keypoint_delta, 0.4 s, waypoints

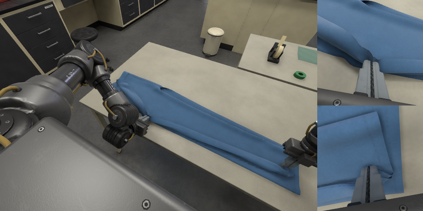R 507 603 169, -11 98 -19, 86 0 -50, 3. L -61 589 382, 42 57 71, 86 0 -51, 2. Base. Head 30 52. Camera 626, 0 79 62, 100 0 0

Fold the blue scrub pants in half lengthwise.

R494488478510504523518503518 L507488510488515492496515487 B499500500 E498500
